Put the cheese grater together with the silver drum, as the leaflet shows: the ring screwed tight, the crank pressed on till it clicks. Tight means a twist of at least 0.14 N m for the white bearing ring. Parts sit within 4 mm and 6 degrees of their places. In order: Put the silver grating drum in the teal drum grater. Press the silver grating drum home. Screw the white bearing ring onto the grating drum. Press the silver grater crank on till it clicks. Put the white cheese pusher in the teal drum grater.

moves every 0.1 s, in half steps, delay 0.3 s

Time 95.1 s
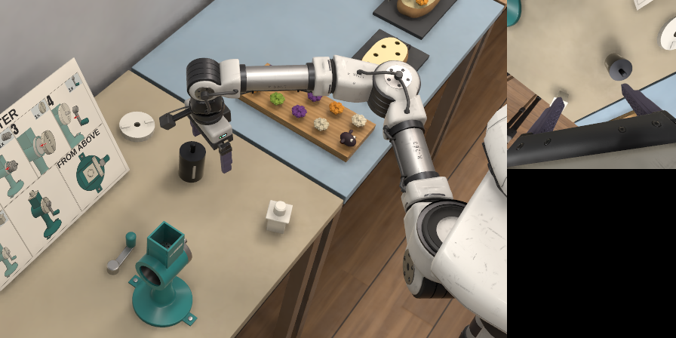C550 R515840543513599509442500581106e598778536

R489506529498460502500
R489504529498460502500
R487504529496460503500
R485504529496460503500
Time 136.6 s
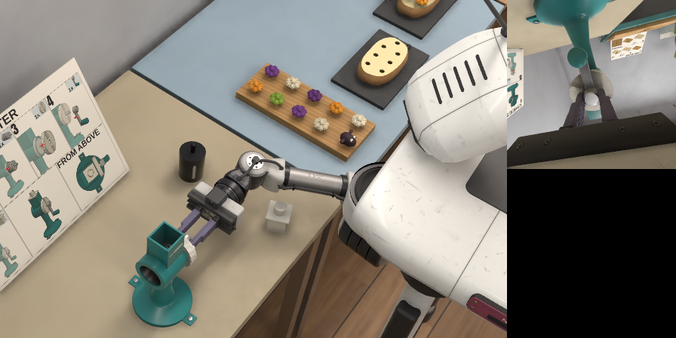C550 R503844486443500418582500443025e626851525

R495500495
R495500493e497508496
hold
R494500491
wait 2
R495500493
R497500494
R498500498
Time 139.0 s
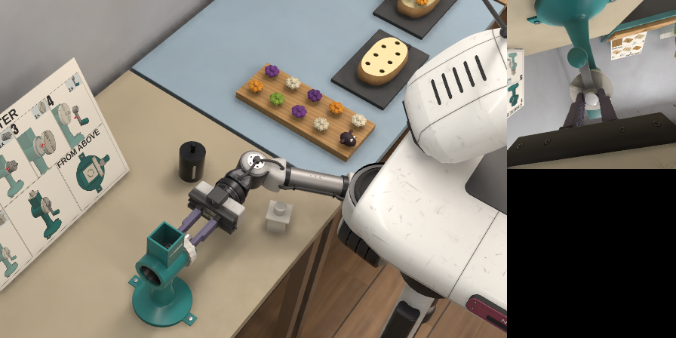C550 R503844486443500418582500443025e626851524

R505500507
hold
hold
hold
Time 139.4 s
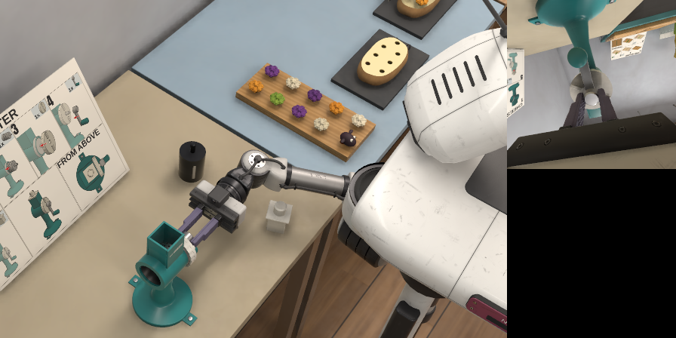C550 R504844487443500418582500443025e627851524

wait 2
R502500502
R505500505
R508500511
R509500513
R509500515
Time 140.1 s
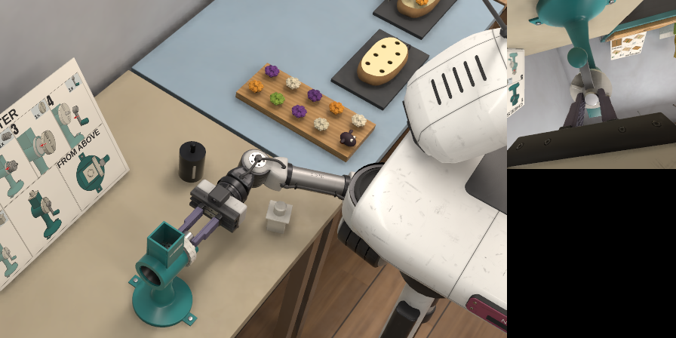C550 R504844487443500418582500443025e627851524

R509500515
R507500513
R505498507
R503498504
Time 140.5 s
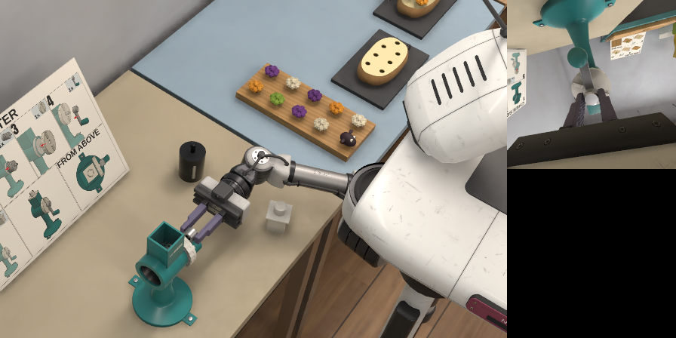C550 R506844490443500418582500443025e629850524

hold
hold
hold
hold
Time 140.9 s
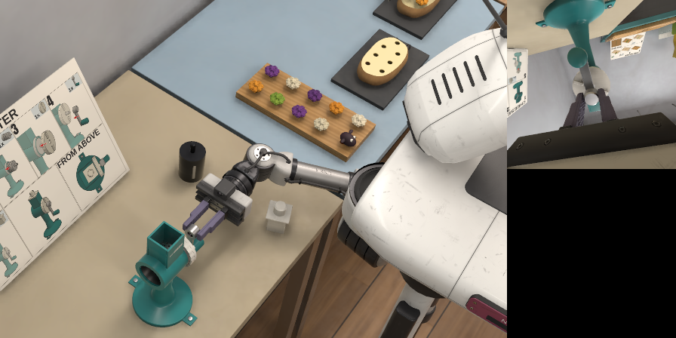C550 R507844492443500418582500443025e629850524

R500500498
R497500496
R495500495
R495500493
R495500493
R495500493
R495500493e495508497
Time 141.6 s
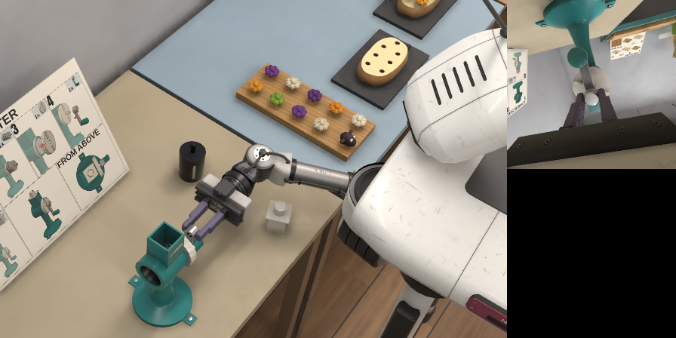C550 R506844491443500418582500443025e629850524

R495500493
R495500493
R495500493
R495500493
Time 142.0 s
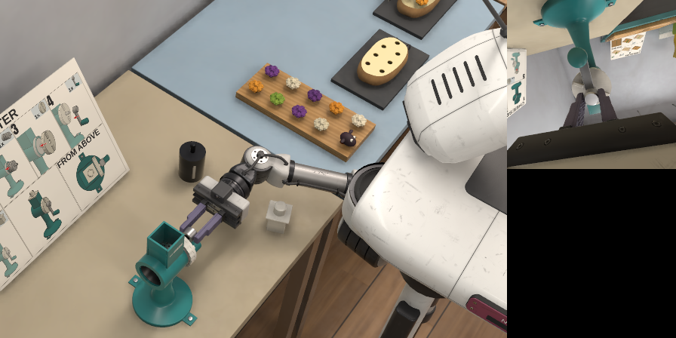C550 R505844489443500418582500443025e628850524

R495500493
R495500493
R495500493
R495500493
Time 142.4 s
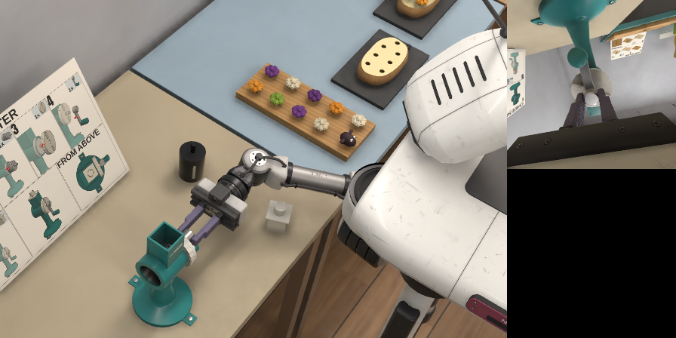C550 R504844488443500418582500443025e627851524

R495500493
R495500493
R495500493
R495500493
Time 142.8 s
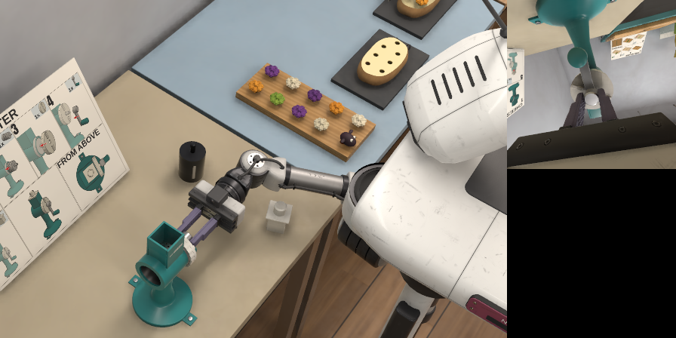C550 R503844487443500418582500443025e626851524

R492500491
R492500489
hold
R492500489
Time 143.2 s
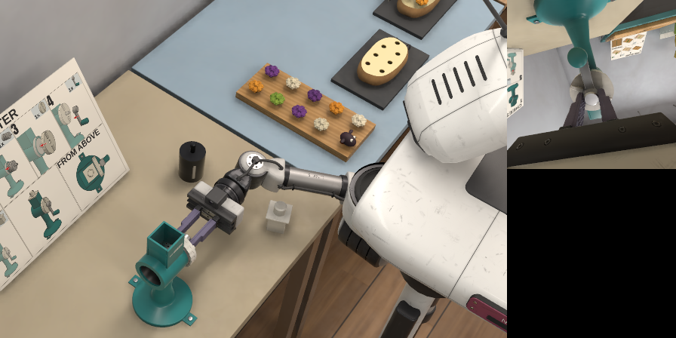C550 R503844486443500418582500443025e626851525

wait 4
R494500491
R497500494
R498500498
R500500500
hold
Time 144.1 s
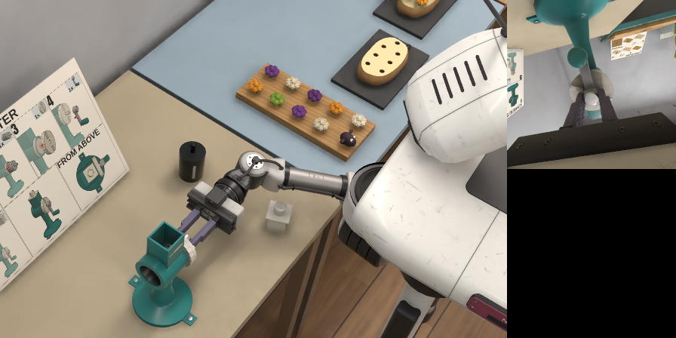C550 R503844486443500418582500443025e626851525

hold
R500500500500500500509
hold
hold
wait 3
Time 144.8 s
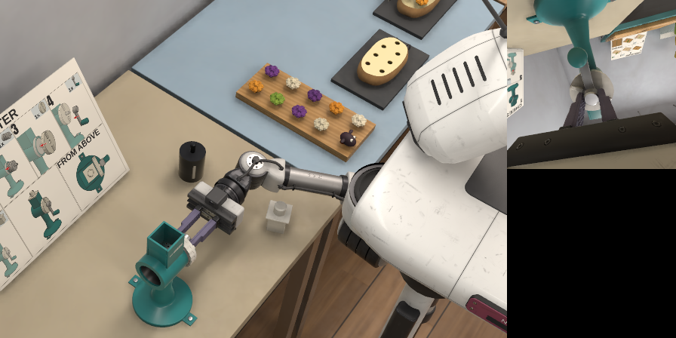C550 R503844486443500418582500443025e626851525

R500500502500500500509
R502500502
R503498504
R503498504
hold
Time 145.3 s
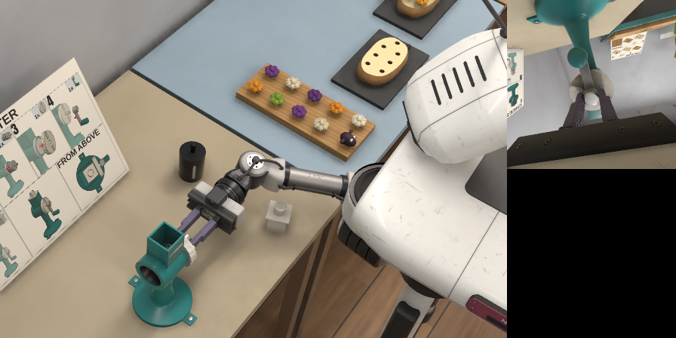C550 R503844486443500418582500443026e626851525

R503500504
hold
R503500506
hold
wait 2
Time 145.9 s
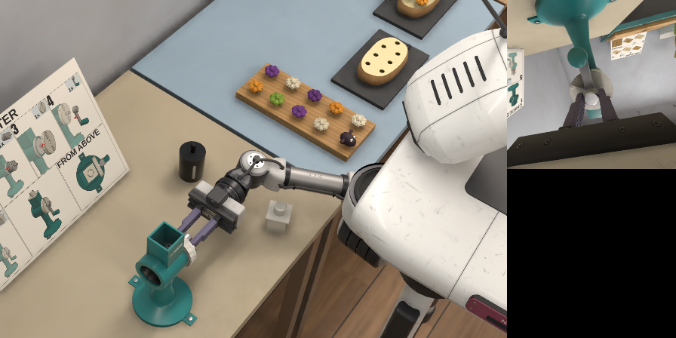C550 R503844486443500418582500443026e626851525

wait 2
R500500502
R500500498
R497500496
hold
R498500498
R498500498500500500519
